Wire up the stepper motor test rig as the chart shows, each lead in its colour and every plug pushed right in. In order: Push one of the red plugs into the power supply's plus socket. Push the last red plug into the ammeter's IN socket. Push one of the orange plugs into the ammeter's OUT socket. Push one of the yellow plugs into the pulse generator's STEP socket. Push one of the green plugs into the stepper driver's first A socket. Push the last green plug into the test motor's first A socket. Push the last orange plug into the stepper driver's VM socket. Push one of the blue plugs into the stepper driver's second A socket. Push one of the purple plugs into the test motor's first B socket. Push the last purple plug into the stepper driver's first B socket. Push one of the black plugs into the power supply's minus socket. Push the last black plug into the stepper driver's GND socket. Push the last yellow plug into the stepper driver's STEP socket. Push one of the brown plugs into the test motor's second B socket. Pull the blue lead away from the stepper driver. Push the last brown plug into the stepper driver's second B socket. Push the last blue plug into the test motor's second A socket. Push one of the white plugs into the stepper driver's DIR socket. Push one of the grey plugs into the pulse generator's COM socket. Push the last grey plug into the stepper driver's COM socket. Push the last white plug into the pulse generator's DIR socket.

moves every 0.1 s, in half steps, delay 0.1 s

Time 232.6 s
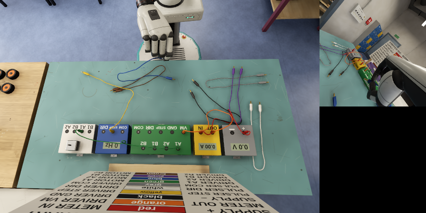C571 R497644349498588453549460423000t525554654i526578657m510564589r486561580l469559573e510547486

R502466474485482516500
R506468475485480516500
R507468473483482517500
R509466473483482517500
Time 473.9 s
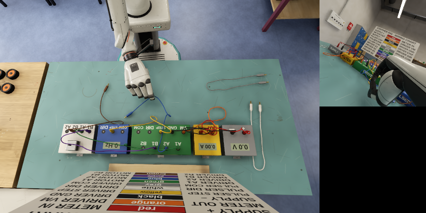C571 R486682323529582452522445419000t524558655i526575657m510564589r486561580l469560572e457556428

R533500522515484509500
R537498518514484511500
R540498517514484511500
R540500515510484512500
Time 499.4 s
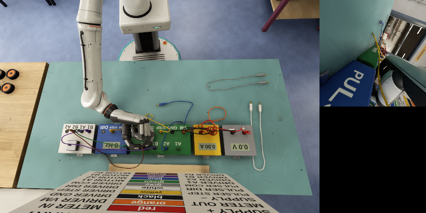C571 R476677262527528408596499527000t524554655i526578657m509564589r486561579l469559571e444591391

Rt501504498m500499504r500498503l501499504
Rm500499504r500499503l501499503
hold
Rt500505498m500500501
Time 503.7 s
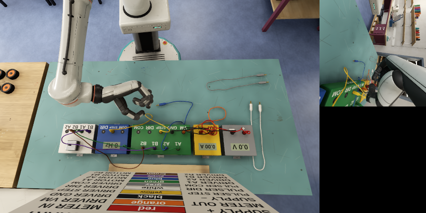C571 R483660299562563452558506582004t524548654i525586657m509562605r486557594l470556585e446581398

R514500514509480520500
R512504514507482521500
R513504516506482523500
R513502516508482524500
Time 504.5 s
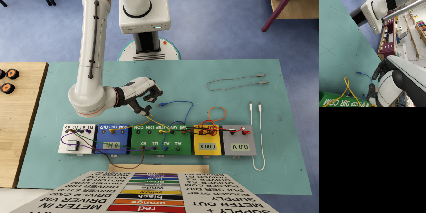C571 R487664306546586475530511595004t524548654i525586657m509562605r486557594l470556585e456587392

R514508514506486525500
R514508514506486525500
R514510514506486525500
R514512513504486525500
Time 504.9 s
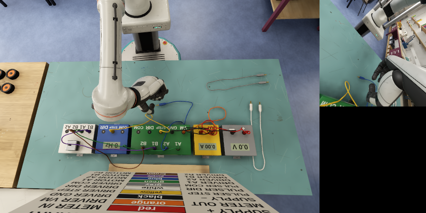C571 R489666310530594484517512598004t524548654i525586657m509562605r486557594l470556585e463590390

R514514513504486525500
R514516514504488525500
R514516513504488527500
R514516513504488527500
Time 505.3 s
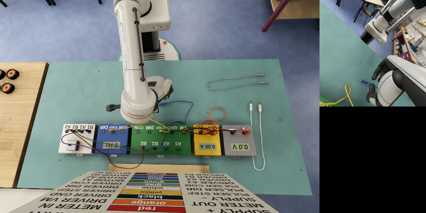C571 R491670312513599489505511599004t524548654i525586657m509562605r486557594l470556585e471594388

R514516513504488527500
R512518514504488527500
R512522514502488527500
R512524514502488527500
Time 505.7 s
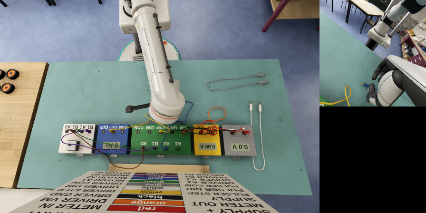C571 R493675315493599491494508599004t524548654i525586657m509562605r486557594l470556585e480599387

R514524513502488525500
R514528513502488525500
R512532512502490525500
R508540512503492517500
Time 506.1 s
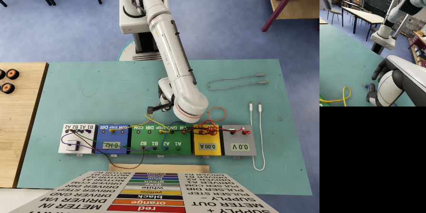C571 R495681317475596492484504599004t524548654i525586657m509562605r486557594l470556585e488606387

R505544509505496509500
R501538506
R501528504502498500500
R500512502
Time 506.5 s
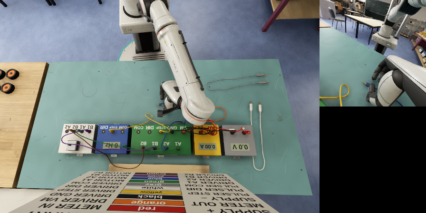C571 R496690319471595494481500598004t524548654i525586657m509562605r486557594l470556585e490612386

R500502502500500500500
hold
R498498502
hold
hold
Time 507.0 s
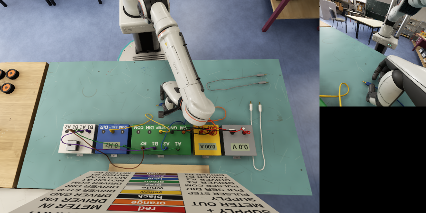C571 R496690318471595494481500598004t524548654i525586657m509562605r486557594l470556585e490613386

R498500502
R498504500
R498508500
R498512500
R496512499
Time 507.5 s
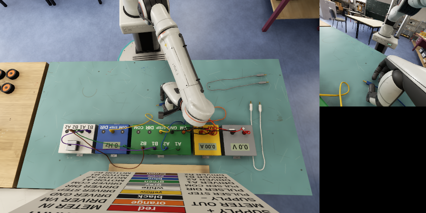C571 R496692318471595494481500598004t524548654i525586657m509562605r486557594l470556585e490615385

R496512499
R498508500
R498506500
hold
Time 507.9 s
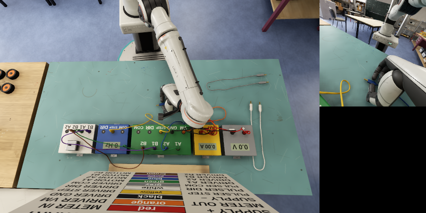C571 R496695317471595494481500598004t524548654i525586657m509562605r486557594l470556585e490617385

hold
Rt500503500i500497500
Rt500505500i500495500
Rt500505500i500495500
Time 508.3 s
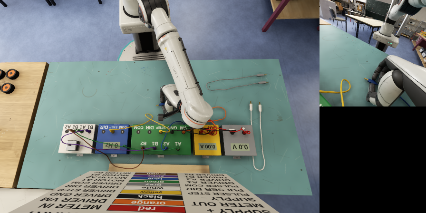C571 R496695317471595494481500598000t524551654i525583657m509562605r486557594l470556585e490617385

Rt500504500i501494500
Rt500503500i501494499
Rt500503500i500498499
Rt500500499i500498498
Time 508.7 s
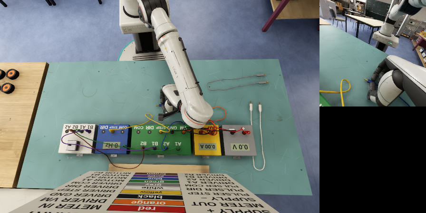C571 R496695317471595494481500598000t524554655i526579657m509561605r486557594l470556585e490617385

Rt501502498i501496498m500500496r500500496l501500497
Rl501501496
Rm500500495r500500496
Rt500504498m500500495r500500496l501501496
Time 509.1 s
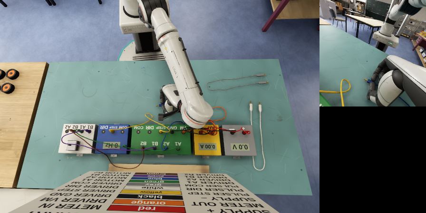C571 R496695317471595494481500598000t525553655i527578657m509562601r486557590l470557581e490617385

Rt500503499i500498499r500500496
Rm500500496r500501496l500500497
Rm500501498r500502498
hold
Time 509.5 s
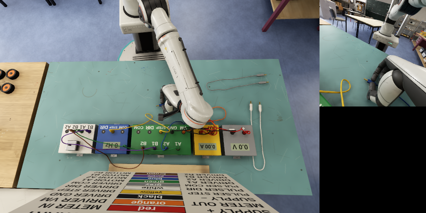C571 R496695317471595494481500598000t525553655i526578657m509562595r486559585l470557577e490617385

Rm500500501
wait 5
R497500504
hold
hold
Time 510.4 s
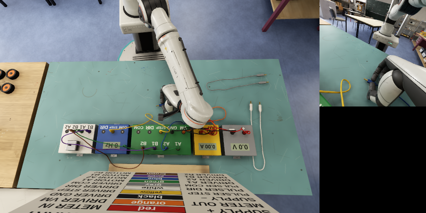C571 R496695317471595494481500598000t525553655i526578657m509562596r486559585l470557577e490617385

R498490502
R498482502
R497478504
R497480504
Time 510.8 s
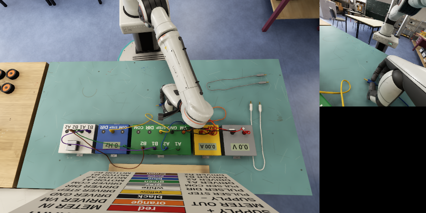C571 R496693317471595494481500598000t525553655i526578657m509562596r486559585l470557577e490615385

R497480504
R498482502
R498488502
R497496504
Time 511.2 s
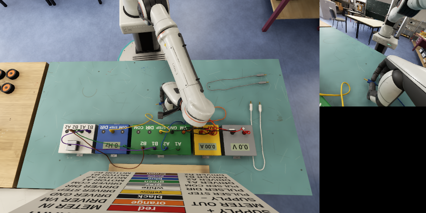C571 R496689317471595494481501598000t525553655i526578657m509562596r486559585l470557577e490615385

hold
hold
R499482504498500500500t501504498r500500501l500500501
R503464505t501506497i501496498m500501498r500501499l500501499
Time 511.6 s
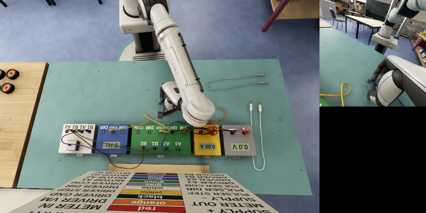C571 R496689317471595494481500598000t525553655i526578657m509562596r486559585l470557577e490613386

R507448505497500495500t501507497i501495498m500501496r499501497l500501497
R509438506495500491500t501506497m500500496r499501496l501501497
R507424507494500489500t501507496i501494497m500501496r500501496l501501497
R507416507492502485500t501508496i501493497m500501497r500501497l500501498
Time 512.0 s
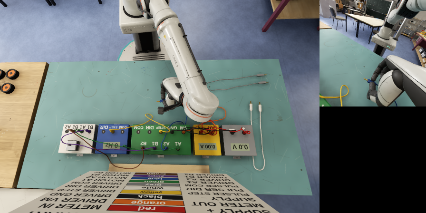C571 R498676317475596491481505598000t525554654i527578657m509563592r485560582l469558575e489603389

R507414509493504481500t501509495i501492496r500501498
R509412510491504478500t501510495i501491496l500501499
R511412508492502476500t502511494i502490495m500500499
R509414508490502476500
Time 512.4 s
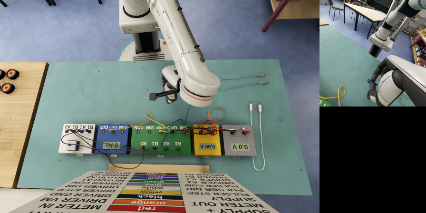C571 R502657318489598484484514598000t525554654i526578657m509564590r486561580l469559572e484589395

R505418507490504476500
R505416507490504474500t501510495i501492496r500501499
R505416505490502474500t501511494i501491495
R505420505490502476500i501490495
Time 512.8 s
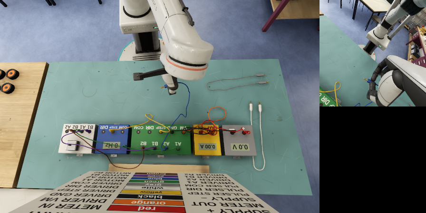C571 R505639318507597476490525596000t525554654i527578657m509564589r486561580l469560572e479578402

R505422505488502476500
R503424505486502475500i501491495
R504424503486500475500t501507496i501494497
R504422501486500475500t501505497i501496498
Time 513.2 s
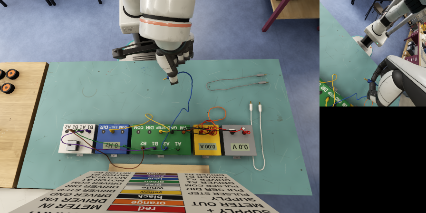C571 R508622318524591466497535593000t525554654i526578657m509564589r486561579l469560572e473570408

R500422498486500477500t501506497
R498418498484502477500t501505497
R496418497484502477500
R496418497484500477500t501506497
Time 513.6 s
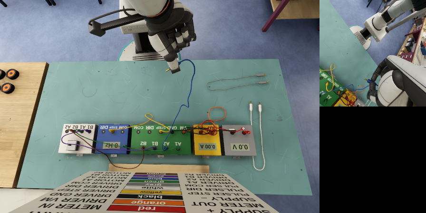C571 R509603317539581456505546589000t525554654i526578657m509564589r486561579l469560572e469565414

R490418496481500479500t501507496i501495497
R487416496481502481500t501505497i501496498
R481416493479502482500t501507497i501495498
R478420488479504482500t501506497i500496498
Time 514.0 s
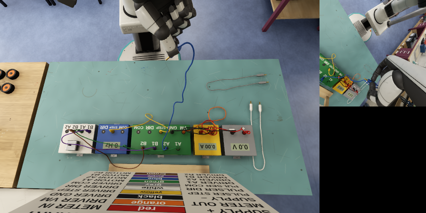C571 R508585315550568446513556582000t525554654i527578657m509564589r486561579l469560572e465562418

R467424488480506485500t501507496i500494497
R459430489482506487500t501508496i501493497
R459444489486506489500t501509495i501492496
R463460490489506492500t502510495i502491496
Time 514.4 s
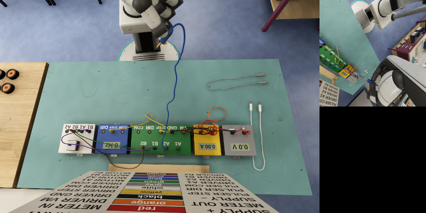C571 R501568311554554435523565573000t525554654i526578657m509564589r486561579l469560572e460560419

R469474491490506496500t502511494i502490495
R475480494492504497500
R486488500
hold
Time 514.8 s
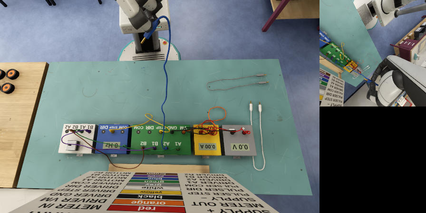C571 R495563309553548431527568568000t525554654i526578657m509564589r486561579l469560572e458560420

R500498502
hold
hold
R497498504
R486496500498504500500
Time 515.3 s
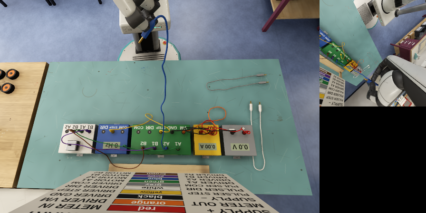C571 R495563309553548430527568568000t525554654i526578657m509564589r486561579l469560572e458560420

R470496495498506498500
R453494492497508495500
R441496488497510493500
R430498484498512489500
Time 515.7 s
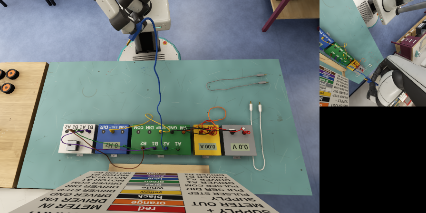C571 R485562306551545426534568565000t525554654i526578657m509564589r486561579l469560572e455560421

R421502477498512488500
R413508475496512487500i501492496
R412514479496514485500i502491495
R412520483497514483500
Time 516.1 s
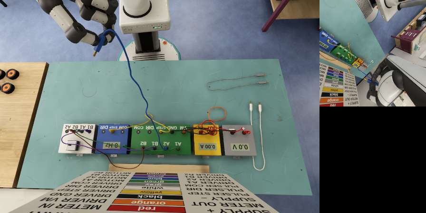C571 R467564300548539421547565560000t525554654i526578657m509564589r486561579l469560572e448561420

R416524482497514483500
R417532478499514484500
R417534476499512482500
R419538476499514480500
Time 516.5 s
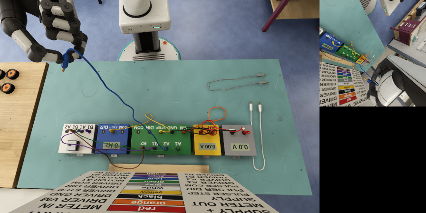C571 R448570295545532417561557555000t525554654i527578657m509564589r486561579l469560572e440563420

R424540479497514481500
R428544482497514481500
R432548484499514480500
R435556487499516480500
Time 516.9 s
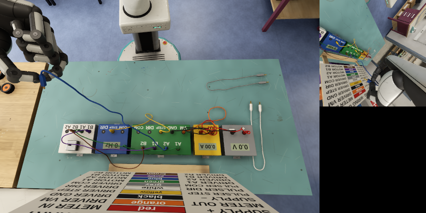C571 R431580290541525412574547548000t525554654i527578657m509564589r486561579l469560572e433566418

R437562487499516482500
R439560488499514482500
R441558488499514482500
R445560491501514482500
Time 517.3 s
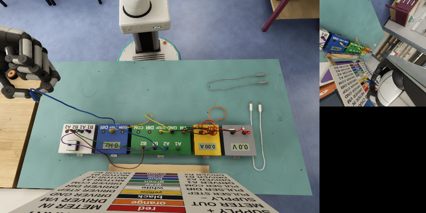C571 R417594286534519408585535539000t525554654i527578657m509564589r486561579l469560572e427569418

R448560493501514484500
R448566495502514486500
R452570498502514486500
R452572496504512488500t501510495i501492496
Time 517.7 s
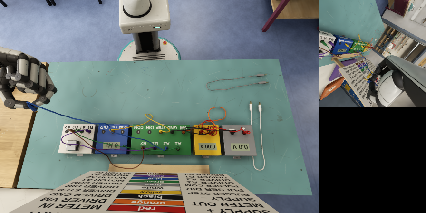C571 R405608284527517405592524531000t525554654i527578657m509564589r486561579l469560572e421574416

R454576496506510489500t501511494i501491495
R458578495506508491500t501510495i501492496
R464580496507506493500t501507496i500496498
R468580497509504495500t501508496i501494498
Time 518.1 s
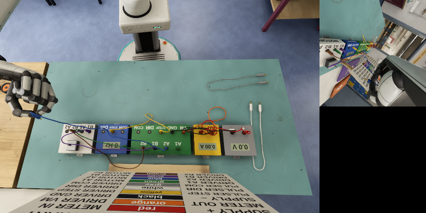C571 R395627282523519405595515527000t525554654i526578657m509564589r486561579l469560572e414582412

R469582501509504495500t501507496i501496498
R473580504507504493500t501506497
R477582504507504493500i500496498
R483580503507504493500
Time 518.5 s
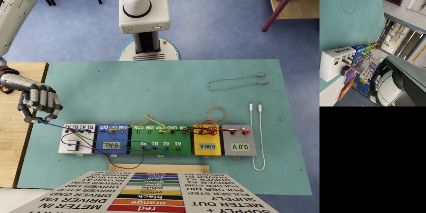C571 R389646282523524406596509525000t525554654i526578657m509564589r486561579l469560572e408592408

R489576502507504495500
R493568503507502495500
R498554502505502497500
R500540500504502499500
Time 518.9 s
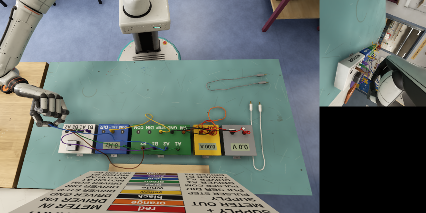C571 R386661282522527406597504524000t525554654i526578657m509564589r486561579l469560572e405601406

R502530500
R502516502502500498500
hold
hold
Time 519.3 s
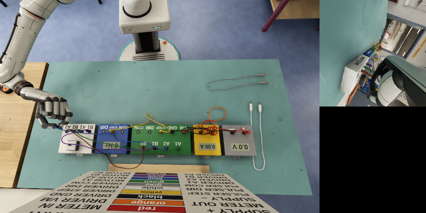C571 R386666282522529407597502524000t525554654i526578657m509564589r486561579l469560572e404603405

hold
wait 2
R504496503
R506496503
hold
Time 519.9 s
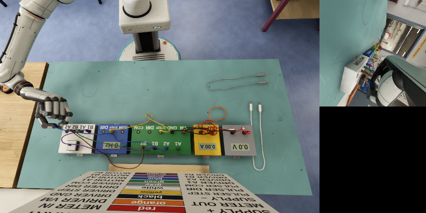C571 R387666282522529407597502524000t525554654i526578657m509564589r486561579l469560572e405603405

hold
hold
R502500500
R502502498
R502506498
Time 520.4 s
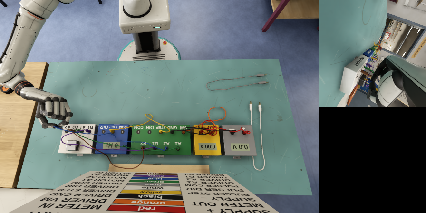C571 R387666282522529407597502524000t525554654i526578657m509564589r486561579l469560572e405603405

R502508498498500500500
R502510498
R500510498498500500500
R500510498
